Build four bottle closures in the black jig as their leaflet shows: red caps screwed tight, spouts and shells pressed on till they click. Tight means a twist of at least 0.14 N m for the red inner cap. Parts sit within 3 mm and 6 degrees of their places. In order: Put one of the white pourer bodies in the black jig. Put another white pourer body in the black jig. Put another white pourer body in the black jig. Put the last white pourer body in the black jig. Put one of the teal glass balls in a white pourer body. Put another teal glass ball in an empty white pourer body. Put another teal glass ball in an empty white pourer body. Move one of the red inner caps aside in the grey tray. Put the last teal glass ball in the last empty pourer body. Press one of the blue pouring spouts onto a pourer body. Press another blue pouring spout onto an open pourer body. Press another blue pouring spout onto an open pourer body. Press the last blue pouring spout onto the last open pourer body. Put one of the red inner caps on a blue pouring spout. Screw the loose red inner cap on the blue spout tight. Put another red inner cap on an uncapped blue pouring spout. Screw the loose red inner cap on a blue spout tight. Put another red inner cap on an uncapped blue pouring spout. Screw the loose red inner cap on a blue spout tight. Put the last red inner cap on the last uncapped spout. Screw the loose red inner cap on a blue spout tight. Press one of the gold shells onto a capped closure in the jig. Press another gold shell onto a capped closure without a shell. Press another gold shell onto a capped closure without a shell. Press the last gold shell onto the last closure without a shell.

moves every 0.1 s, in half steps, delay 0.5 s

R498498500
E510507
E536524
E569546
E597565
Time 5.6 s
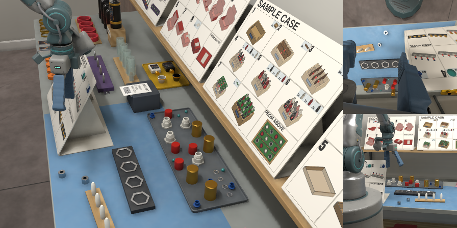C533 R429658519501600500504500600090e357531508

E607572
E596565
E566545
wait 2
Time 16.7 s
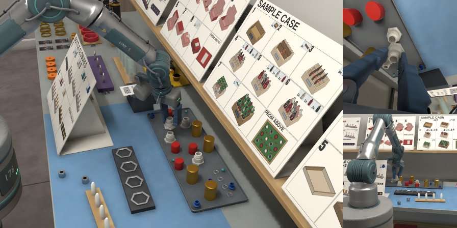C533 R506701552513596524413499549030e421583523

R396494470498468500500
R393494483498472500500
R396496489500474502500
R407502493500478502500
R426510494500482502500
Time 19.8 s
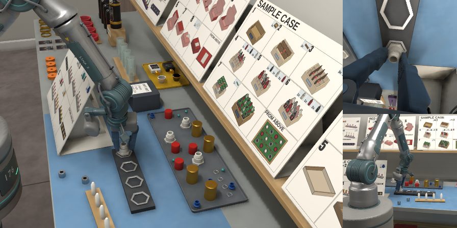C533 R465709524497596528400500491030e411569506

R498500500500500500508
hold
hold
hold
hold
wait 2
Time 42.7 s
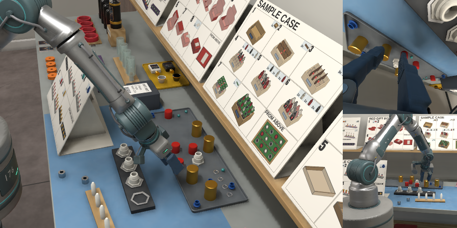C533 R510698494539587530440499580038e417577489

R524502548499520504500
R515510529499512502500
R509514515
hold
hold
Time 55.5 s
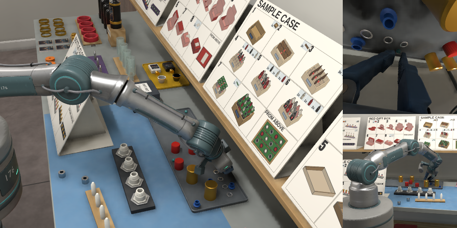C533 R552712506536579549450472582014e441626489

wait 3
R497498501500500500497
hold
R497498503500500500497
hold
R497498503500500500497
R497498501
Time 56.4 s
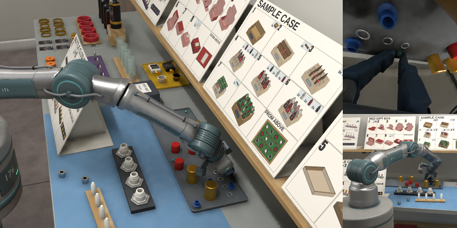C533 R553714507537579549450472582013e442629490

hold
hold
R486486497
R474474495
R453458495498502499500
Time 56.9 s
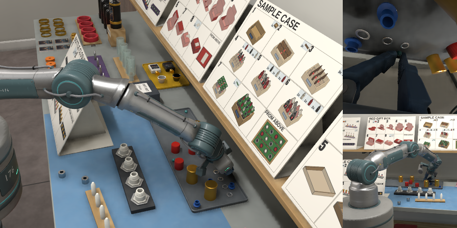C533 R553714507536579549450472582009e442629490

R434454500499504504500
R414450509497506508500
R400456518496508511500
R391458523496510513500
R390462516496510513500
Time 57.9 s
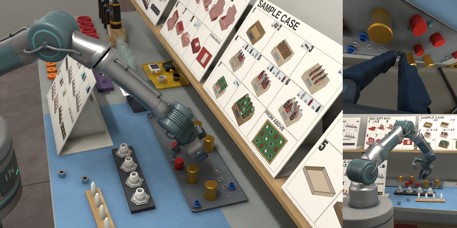C533 R530701509535582545458471586009e429593492

R416494431497510516500
R429502435498508512500
R443508444499508510500
R460520463499506508500
R478526480499502506500
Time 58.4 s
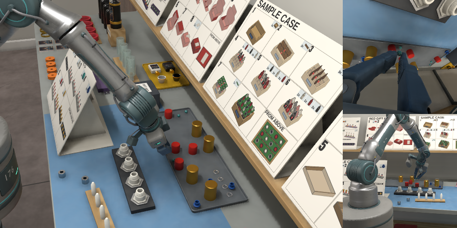C533 R501694504530587539472469591009e414573492

R491526493
R498518500
R498508502
hold
hold
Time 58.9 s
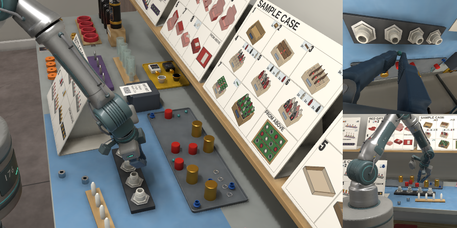C533 R485696489524590536482468593009e407568485

hold
hold
hold
hold
R498504502
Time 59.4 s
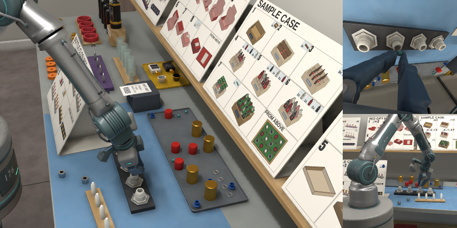C533 R484700488523591536482468593009e409571484

R498510502
R498512502
R498508502
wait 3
R498498500500500500508
hold
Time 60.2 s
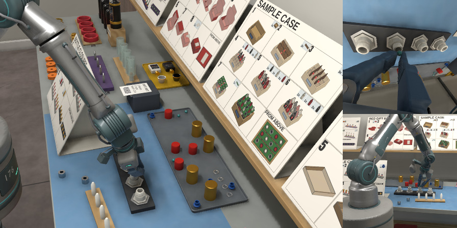C533 R484702488523591536482468593009e410571484

hold
R498498502
hold
hold
R499488506
R501478514
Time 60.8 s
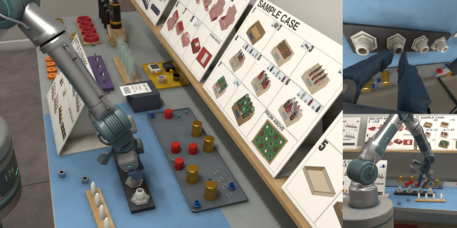C533 R484703488523591536482468593017e410572484

R509480535500498496500
R519490556501498494496
R528498579501496492500
R532500596501496490500
R535500604501494490500
R536500607501494488500
R538502608502494488500
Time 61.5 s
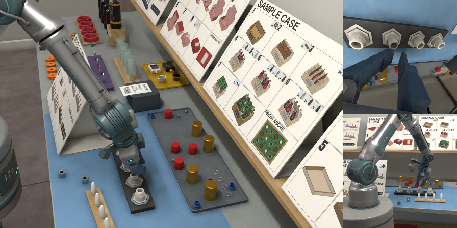C533 R485700492524590536481468593017e409570486

R537504608502494488500
R538502607502494488500
R539502606504494488500
R538502606504494489500
R539502607502494488500
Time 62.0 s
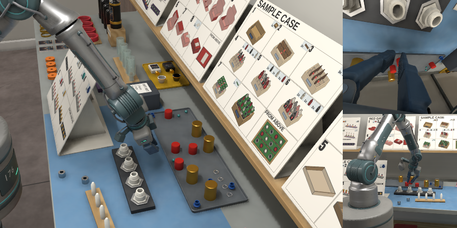C533 R495701518530588538474469592013e413572498

R537502608502496488500
R538502606504496489500
R538502607505494489500
R537500605503494488500
R535500601503494488500
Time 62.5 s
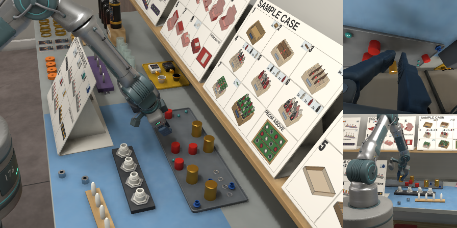C533 R505702546535584541466471590013e418577512

R532500593504494491500
R529500576505496491500
R525498561504498493500
R517498544502498494500
R510498530501498496500
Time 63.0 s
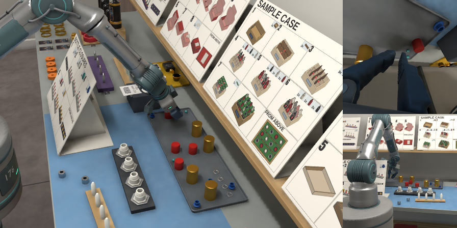C533 R515704574541580544459473587013e422585526

hold
hold
R498496499
R498496499
hold
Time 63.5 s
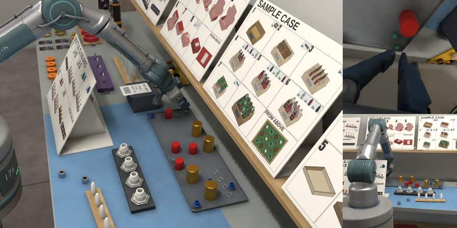C533 R522704592543577547455474585013e425593536

hold
hold
hold
R497498495
hold
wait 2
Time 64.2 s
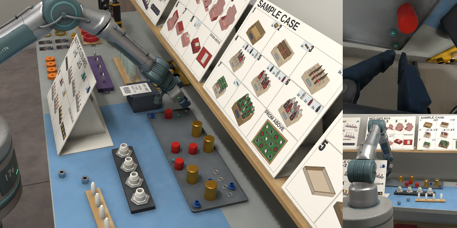C533 R522704593544577547455473585013e425594537

hold
hold
R497496497
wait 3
R504510501
R510524503
R513536506502500499500
R515534506
R510528507
R508516507
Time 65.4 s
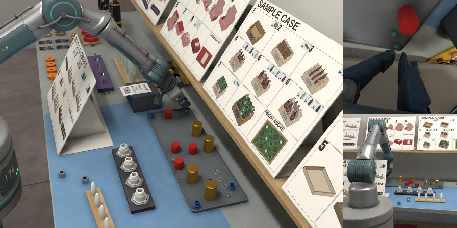C533 R522704592544577547455473585013e425594537

R503506505
R500500500
hold
hold
hold
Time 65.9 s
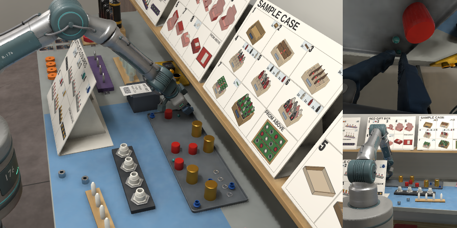C533 R526713594544576548455473585013e429602538

hold
hold
R498500499500500500497
hold
R496500499500500500495
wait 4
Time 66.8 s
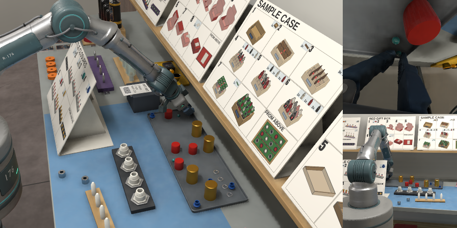C533 R526713595544576548455473585013e429603538

hold
R497488497
R495474496
R483460487500498500500
R468454474499496502500
R456456451499492504500
R448466430498486508500
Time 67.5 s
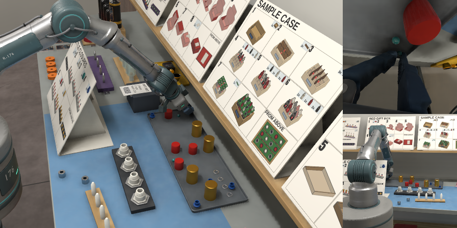C533 R527714595544576548455473585009e429603538

R446476413497484510500
R444482406496482511500
R444486406496480511500
R445486405495480511500
R444488403494480513500
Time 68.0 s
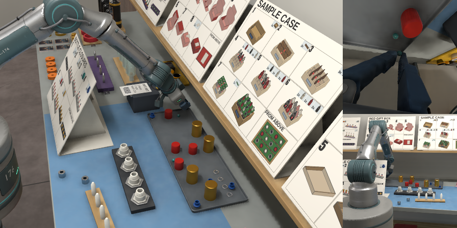C533 R521705590542577549452473584009e425593535

R444488402494480512500
R444486403493480512500
R445486402494480510500
R444486402493480510500
R446488402492480511500
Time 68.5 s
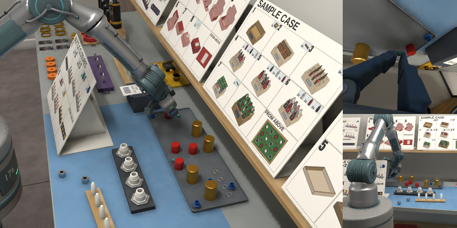C533 R508701567528581552442471576009e422583521

R446488402492482511500
R447488403492482509500
R446486406492482509500
R450488412490482508500
R458496423490484507500
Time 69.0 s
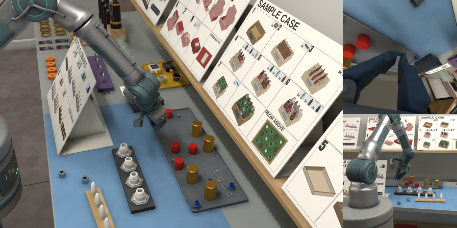C533 R494698542511585551432469567009e418576508

R464506437493486507500
R475518458495490507500
R486524475497494503500
R493522492
R496514498
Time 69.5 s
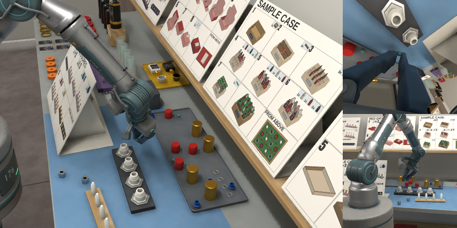C533 R480695518498589546425468558009e413572497

R497506500
hold
hold
R498498501
hold
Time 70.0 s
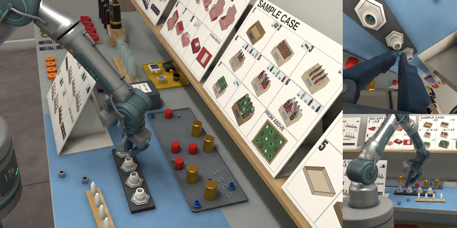C533 R475699508491590542422468553009e414574493

hold
hold
R498498501
R498498504
hold
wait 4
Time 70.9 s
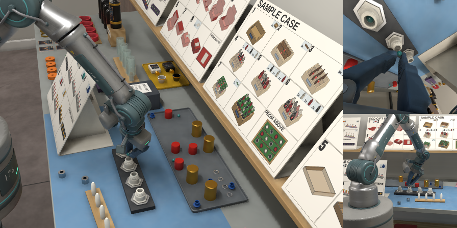C533 R475701508491590542422468553009e415574493

hold
R497502500
R497508497
R499510498
R497508500
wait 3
R498498501500500500508
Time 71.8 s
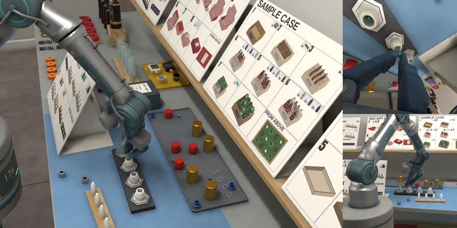C533 R475702508491590542422468553009e415575493

hold
hold
hold
hold
hold
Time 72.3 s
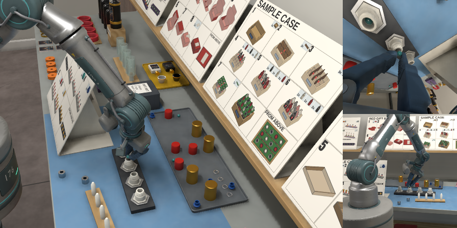C533 R475703508491590542422468553009e416576492

R500488503
R502480509500502500500
R511480525502506499500
R520488546503510497496
R534494566505516496500
R543498580503520494500
R547500588504522493500
R549500594505522491500
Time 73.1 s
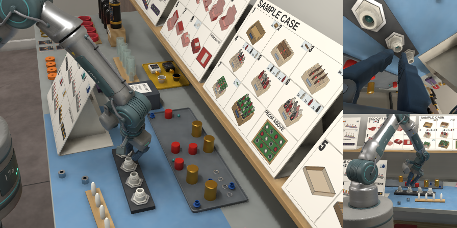C533 R475701509491590542422468553017e415575493

R550500595507522493500
R549500595506522492500
R550500593504524491500
R551498591504524491500
R551500591505524492500
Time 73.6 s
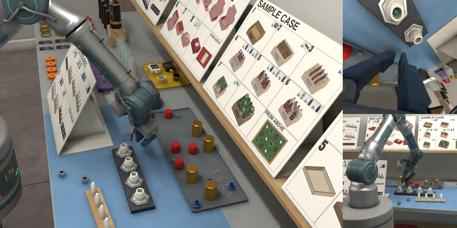C533 R485700526501589545429468563013e417575501

R551500592505522491500
R551500592503522490500
R550498590502522490500
R546500585504522491500
R542500574504520491500
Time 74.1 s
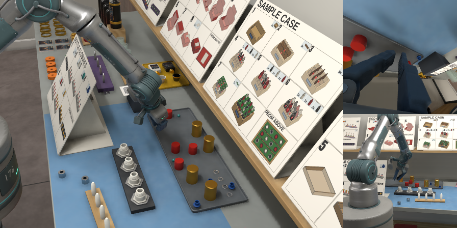C533 R498701550515587547442470575013e420579513

R534504560503516492500
R527506548502512492500
R518510532502508494500
R509510515501506496500
R503506505
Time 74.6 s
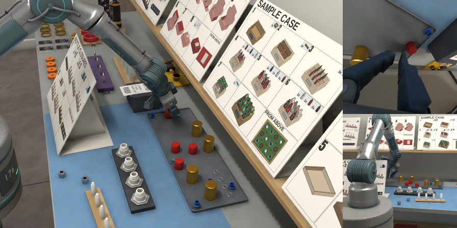C533 R511701574530584545455471584013e422585527

hold
hold
hold
hold
hold
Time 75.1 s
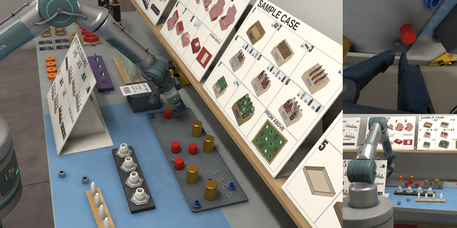C533 R518704586538582543463471588013e424590534

R497496495
hold
hold
hold
hold
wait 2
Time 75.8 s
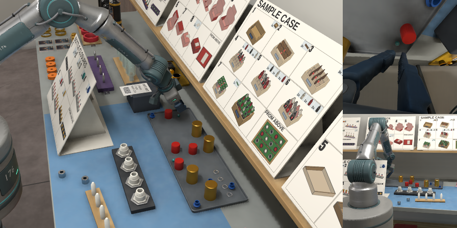C533 R518705586539582543463471588013e424591534

R498510498
R498524500
R500536502
R501536504
R503528505
R503518505
R502506502
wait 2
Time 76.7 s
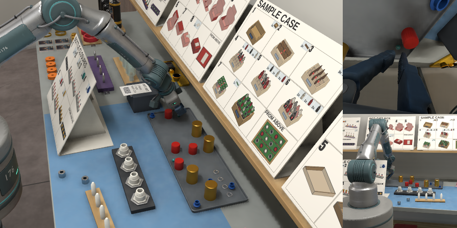C533 R518709586539582543463471588013e425594535

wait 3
R498498498502500500497
hold
R498500498500500500495
hold
hold
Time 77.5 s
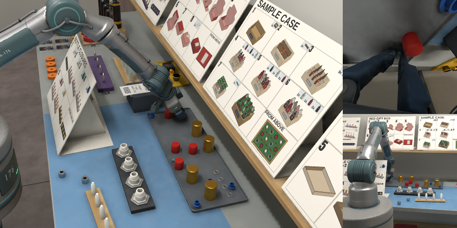C533 R519714587539582543463471588013e427597536

hold
hold
hold
hold
hold
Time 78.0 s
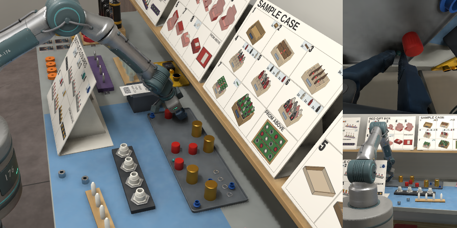C533 R519714587538582543463471588011e427598536

R498484498
R497470495500498500500
R488452481500492500500
R476446462499484504500
R464452437499472506500
R455468418498460508500
R448478407497454509500
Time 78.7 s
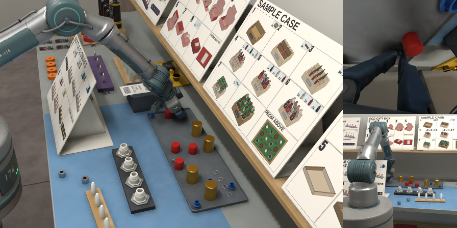C533 R519713587538582543463471588009e427597536

R442482404496454509500
R437482407495454509500
R430482409493452510500
R429482412493452509500
R424484414492452509500
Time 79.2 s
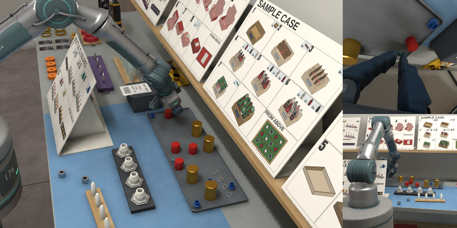C533 R513703576527583548448471580009e424588526

R419484417491452508500
R414482422491452507500
R416482428492454505500
R420484434491458505500
R429492442491462504500
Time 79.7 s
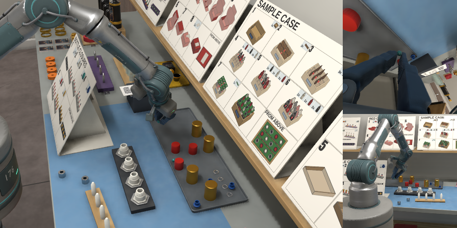C533 R497699552500587550421470554009e423583513

R441502453493468505500
R460514470495480504500
R478524484497490503500
R491524494
R498516498498498500500
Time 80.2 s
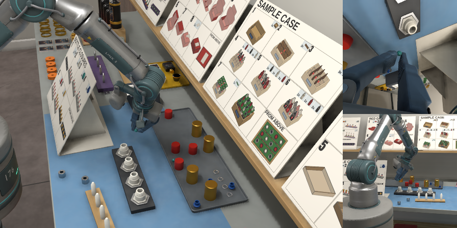C533 R476695533479590539407469521009e417576507

R498506500
hold
R498498498
hold
hold
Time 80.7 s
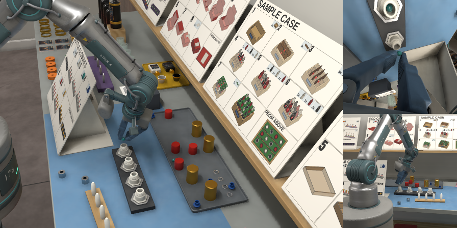C533 R467699526471590532406467507009e417575505

R498498500
hold
hold
R498498500
R498498502
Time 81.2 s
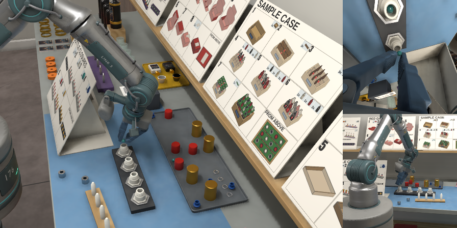C533 R467700526471591531406467507009e417576506

hold
R498498500
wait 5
R498504500
R498508498
R498510498
R498506500
R498504500
hold
hold
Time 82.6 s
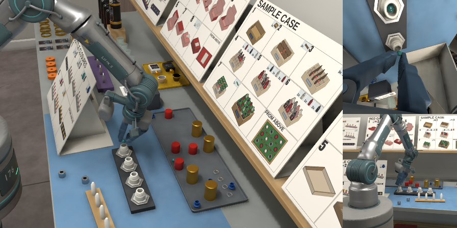C533 R467701526471591531406467507009e418576506

hold
R498496500500500500508
hold
hold
hold
hold
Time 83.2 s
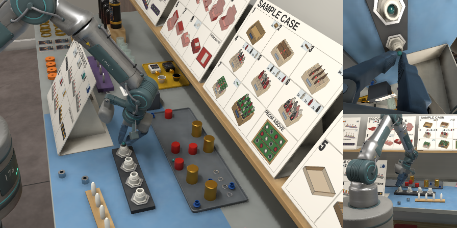C533 R467703526471591531406467507009e419577506

hold
R500488498500500498500
R505480495500498498500
R522480488495492495500
R543486480490486490521
R567492472485478484500
R585494464484472482500
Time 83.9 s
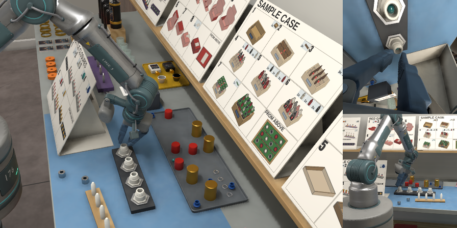C533 R467703526471591531406467507017e419577506

R596494462483470477500
R598496460484468474500
R592496464486468475500
R583498467487472476500
R570500473490476478500
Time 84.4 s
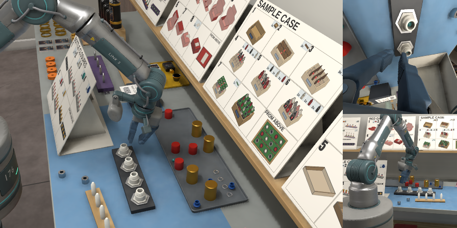C533 R478699521476595520403476497023e419578507

R555502479492480482500
R536508485495486488500
R520512492497492491500
R508508496
hold
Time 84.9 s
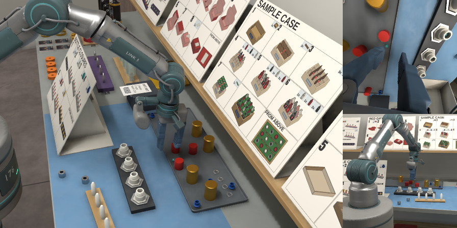C533 R502699511492600504404494473038e425585507

hold
hold
hold
R498498499
hold
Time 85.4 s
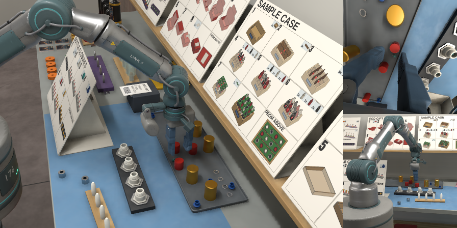C533 R510701509500600500406500465038e427588507

hold
R498512499
R498526499
R499540497499500502500
R501544498
R500540500
R500526500
R500510500
hold
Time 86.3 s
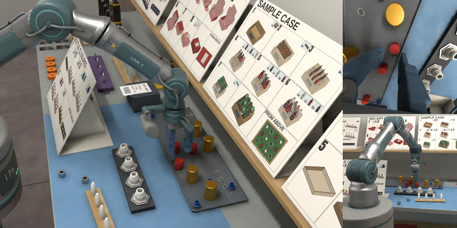C533 R510704509500600500406501465038e428590507

hold
R497498501500502500462
hold
hold
R498496499
